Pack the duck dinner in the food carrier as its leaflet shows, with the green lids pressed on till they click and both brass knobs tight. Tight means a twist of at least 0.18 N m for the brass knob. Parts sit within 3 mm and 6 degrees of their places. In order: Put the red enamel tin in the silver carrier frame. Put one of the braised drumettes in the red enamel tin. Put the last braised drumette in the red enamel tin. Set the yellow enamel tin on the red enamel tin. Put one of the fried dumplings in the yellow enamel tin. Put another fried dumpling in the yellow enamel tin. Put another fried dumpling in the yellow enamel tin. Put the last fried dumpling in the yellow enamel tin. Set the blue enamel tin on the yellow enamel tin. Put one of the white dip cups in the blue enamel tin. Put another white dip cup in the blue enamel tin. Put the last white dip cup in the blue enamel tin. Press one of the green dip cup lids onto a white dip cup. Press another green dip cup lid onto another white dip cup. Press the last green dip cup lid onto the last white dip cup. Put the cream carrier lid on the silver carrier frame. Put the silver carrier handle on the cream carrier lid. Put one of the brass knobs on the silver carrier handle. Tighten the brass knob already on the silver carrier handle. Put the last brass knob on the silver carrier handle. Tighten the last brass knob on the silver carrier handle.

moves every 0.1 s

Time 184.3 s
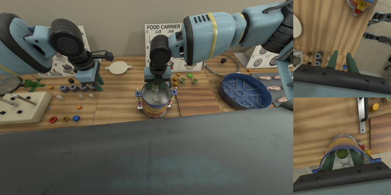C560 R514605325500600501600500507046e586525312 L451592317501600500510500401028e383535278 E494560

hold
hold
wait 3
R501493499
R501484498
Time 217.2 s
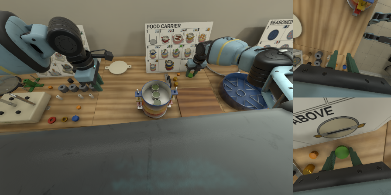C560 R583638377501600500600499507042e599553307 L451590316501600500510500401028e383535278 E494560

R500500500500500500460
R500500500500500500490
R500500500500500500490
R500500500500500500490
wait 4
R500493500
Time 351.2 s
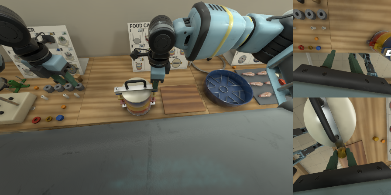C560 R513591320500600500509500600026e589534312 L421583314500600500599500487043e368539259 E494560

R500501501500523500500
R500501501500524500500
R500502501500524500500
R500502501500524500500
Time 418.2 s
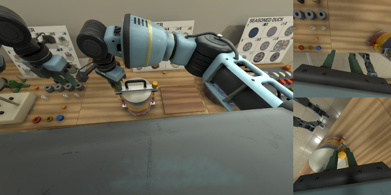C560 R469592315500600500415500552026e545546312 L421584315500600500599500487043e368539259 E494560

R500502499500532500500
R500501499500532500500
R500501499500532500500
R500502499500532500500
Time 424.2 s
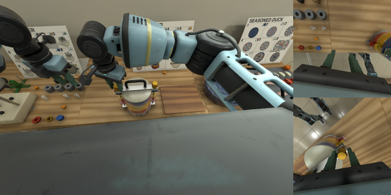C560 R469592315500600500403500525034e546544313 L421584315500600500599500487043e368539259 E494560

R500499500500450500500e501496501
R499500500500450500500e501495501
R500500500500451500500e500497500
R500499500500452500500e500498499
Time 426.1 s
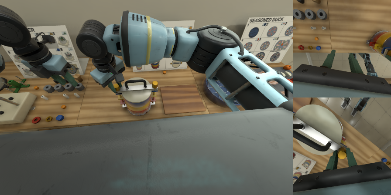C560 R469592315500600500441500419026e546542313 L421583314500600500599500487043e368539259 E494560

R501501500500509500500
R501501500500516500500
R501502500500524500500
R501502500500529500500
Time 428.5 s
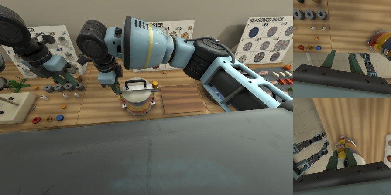C560 R469592315500600500500500600026e545549312 L421583314500600500599500487043e368539259 E494560

R501502500500530500500
R501502500500530500500
R500501500500530500500
R500501500500531500500
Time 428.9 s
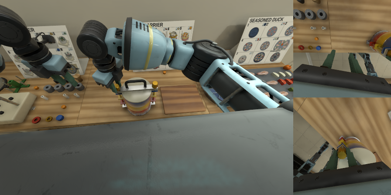C560 R469592315500600500543500590026e545551312 L421583314500600500599500487043e368539259 E494560

R500501500500531500500
R501502500500530500500
R501502500500530500500
R500501500500530500500
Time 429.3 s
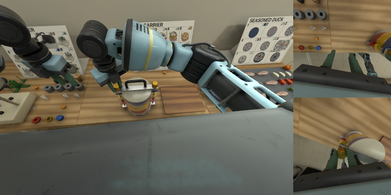C560 R469592315500600500579500562026e544553311 L421583314500600500599500487043e369539259 E494560

R500501500500530500500
R500502500500530500500
R500502500500530500500
R501501500500531500500
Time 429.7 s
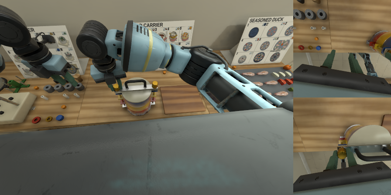C560 R469592315500600500596500527026e544555311 L421583314500600500599500487043e368539259 E494560

R500501500500531500500
R500501500500530500500
R500502500500530500500
R500501500500530500500
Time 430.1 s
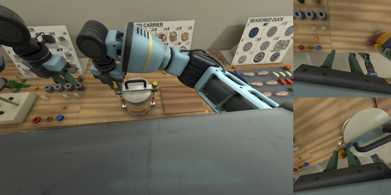C560 R469592315500600500597500476026e543558310 L421583314500600500599500487043e368539259 E494560

R500501500500530500500
R500502500500530500500
R501501500500530500500
R501501500500530500500
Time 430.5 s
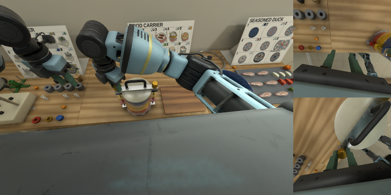C560 R469592315500600500577500436026e542560309 L421583314500600500599500487043e368539259 E494560

R500502500500530500500
R500501500500527500500
R500501500500521500500
R500501500500513500500
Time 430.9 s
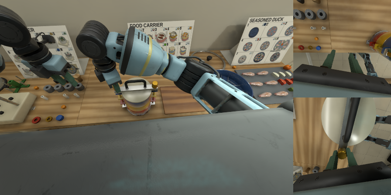C560 R469592315500600500547500412027e541563308 L421583314500600500599500487043e368539259 E494560

hold
hold
hold
hold
hold
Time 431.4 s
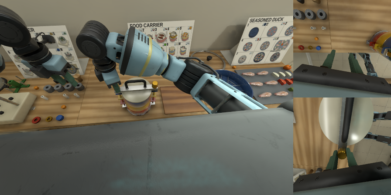C560 R469592315500600500543500410026e541563308 L421583314500600500599500487043e368539259 E494560

hold
hold
hold
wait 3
R500500500500500500515
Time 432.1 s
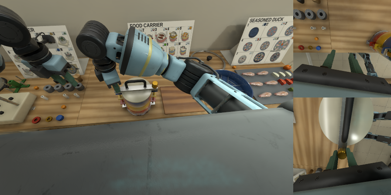C560 R469592315500600500543500410026e541563308 L421583314500600500599500487043e368539259 E494560

R500499500500498500508e503493503
R500499500500490500500e506484506
R500499500500479500500e508476508
R500500499500466500500e510464510
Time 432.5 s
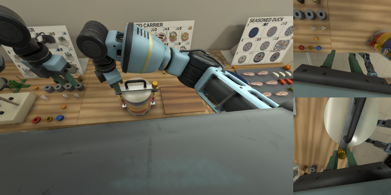C560 R469592315500600500561500421026e543558310 L421583314500600500599500487043e368539259 E494560

R500500500500456500500e508467508
R500500500500451500500e504482504
R500500500500450500500e501493501
R500500500500450500500e500496500
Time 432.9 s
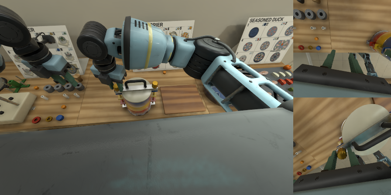C560 R469592315500600500596500472034e545548312 L421583314500600500599500487043e368539259 E494560

R500499501500450500500e500496500
R500500500499450500500e500497501
R500500500500450500500e500496501
R500500500500450500500
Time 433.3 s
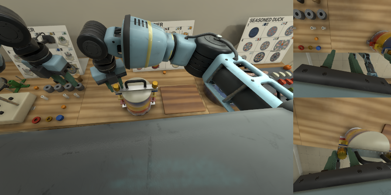C560 R469592315500600500585500553034e545547312 L421583314500600500599500487043e368539259 E494560

R500499500500450500500
R500500500500450500500
R500500500500450500500
R500500500500450500500e500495501
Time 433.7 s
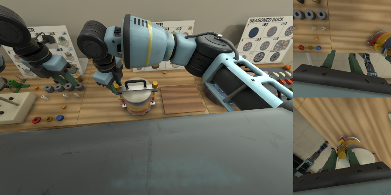C560 R469592315500600500526500597034e546546312 L421584314500600500599500487043e368539259 E494560

R500500500500450500500e500494501
R500499500500450500500e500496500
R500499500500450500500e500497500
R500500500500451500500e500498500
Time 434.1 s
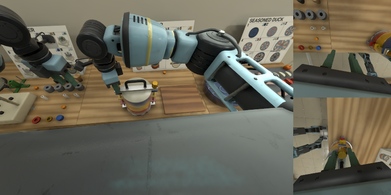C560 R469592315500600500454500589034e546544313 L421583314500600500599500487043e368539259 E494560

R500501500500451500500e500499500
R500499500500450500500e500498500
R500500500500450500500e501498500
R499500501500450500500e500498500
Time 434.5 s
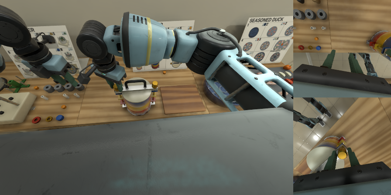C560 R469592315500600500406500534034e546544313 L421584314500600500599500487043e368539259 E494560

R499500501500450500500e500498500
R500501500500450500500e501499500
R500500500500450500500e501498500
R500500500500450500500e501499500
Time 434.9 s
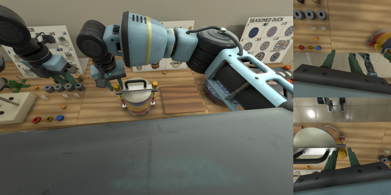C560 R469592315500600500408500461034e546543313 L421583314500600500599500487043e368539259 E494560

R500501499500452500500e501499501
R500500500500461500500
R500500500500472500500
R499499500500486501500
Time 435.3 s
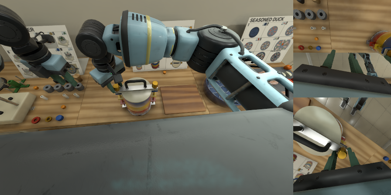C560 R469591315500600500439500421034e546542313 L421583314500600500599500487043e368539259 E494560

hold
R500501500500500500500
hold
R500500500
R500500500500500500500
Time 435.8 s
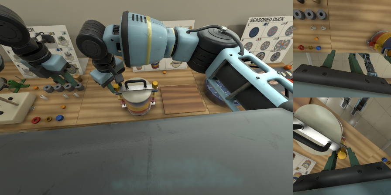C560 R469592315500600500440500420034e546542313 L421583314500600500599500487043e368539259 E494560

R500500500500500500497
R501500500500500500507
R501500500500500500469
hold
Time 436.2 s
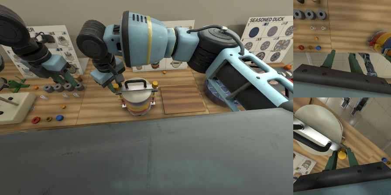C560 R469592315500600500440500420030e546542313 L421583314500600500599500487043e368539259 E494560

hold
hold
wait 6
R500500500500502500500
R500500500500507500500
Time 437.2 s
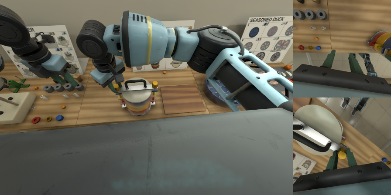C560 R469592315500600500440500420026e546542313 L421583314500600500599500487043e368539259 E494560

R500501500500513500500
R500501500500519500500
R500502500500525500500
R500502500500529500500
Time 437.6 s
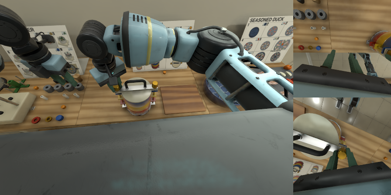C560 R469592315500600500420500439026e546543313 L421583314500600500599500487043e368539259 E494560

R500502500500532500500
R500501500500533500500
R500501500500533500500
R500501500500533500500
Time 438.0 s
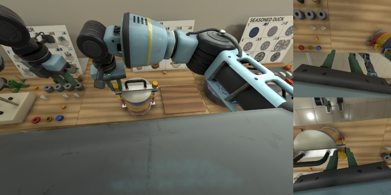C560 R469592315500600500402500482026e546544312 L421583314500600500599500487043e368539259 E494560

R500501500500531500500
R500500500500492500500
hold
hold
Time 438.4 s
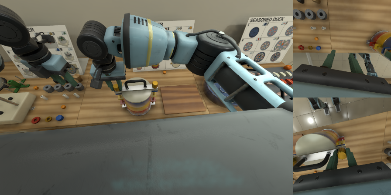C560 R469592315500600500401500488026e546545312 L421583314500600500599500487043e368539259 E494560

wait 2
R500500500500501500500
R500500500500503500500
R500500500500504500500
R500500500500504500500
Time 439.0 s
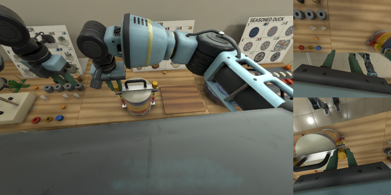C560 R469592315500600500401500489026e546545312 L421583314500600500599500487043e368539259 E494560

R500500500500499500500
hold
hold
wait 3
R500500500500502500500
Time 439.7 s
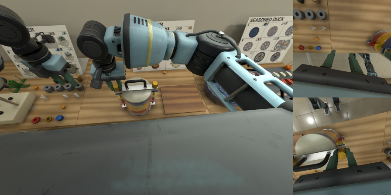C560 R469592315500600500401500488026e546545312 L421583314500600500599500487043e368539259 E494560

R500500500500504500500
R500500500500505500500
R500500500500506500500
R500499500500506500500
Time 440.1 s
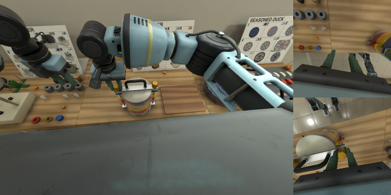C560 R469592315500600500400500494026e546545312 L421583314500600500599500487043e368539259 E494560

R500499501500506500500
R500499500500506500500
R500499500500505500500
hold
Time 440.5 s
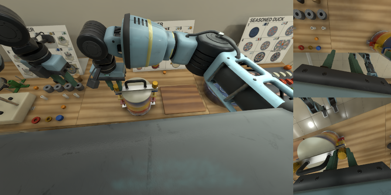C560 R469592315500600500400500501026e546545312 L421583314500600500599500487043e368539259 E494560

hold
R500499500500501500500
hold
R500499500500501500514
R500499500500501500508
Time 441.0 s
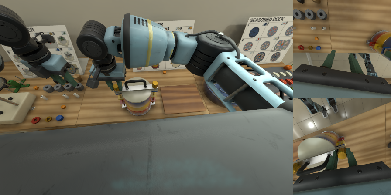C560 R469592315499600500400499502034e546545312 L421583314500600500599500487043e368539259 E494560

hold
hold
hold
hold
R499497499
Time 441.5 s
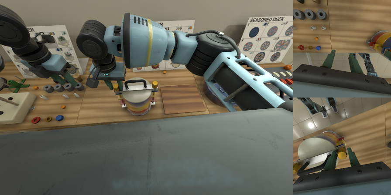C560 R469592315500600500400500503034e546545312 L421583314500600500599500487043e368539259 E494560

R499490498
R500481499500500500504
R500472499
R505467501500500500506
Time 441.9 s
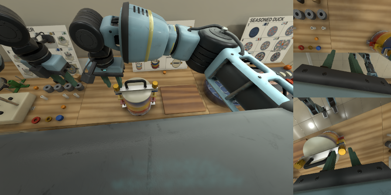C560 R469584314500600500400500503038e545541312 L421583314500600500599500487043e368539259 E494560

R512466504e511472502
R522471506500500500508e521470503
R531480505500501500500e530482504
R537491506500503500500e535496505
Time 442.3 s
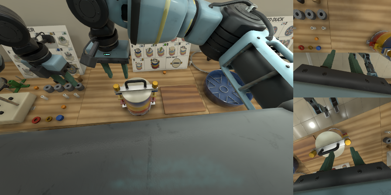C560 R477572316499600501400499503050e554532314 L421583314500600500599500486043e368539259 E494560

R540499508499504500500e538502504
R540502509499505499504e539503502
R540501508500506499500e539494499
R540501506500506500500e540490497
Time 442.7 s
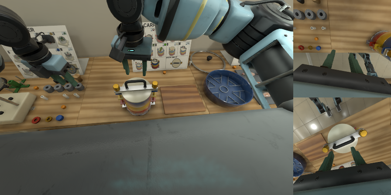C560 R492572319500600500400500509054e570531315 L421583314500600500599500487043e368539259 E494560

R539501506500506500500e539494495
R539503507499506500504
R540502508500505500500
R540502509500505499500
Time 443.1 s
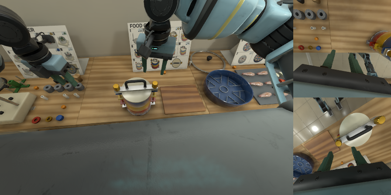C560 R510573322499600500402499518058e588531312 L421583314500600500599500487043e368539259 E494560

R540501510500506499500
R540501510499506500504
R540501509500505500500e534501486
R540501508500505500500e532500484
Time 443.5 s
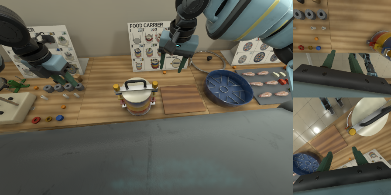C560 R529573327499600500404499527062e603532307 L421583314500600500599500487043e368539259 E494560

R540501508500506500500e531502483
R540501508500506500503e529502482
R539505508499505499500
R533502508500504499500
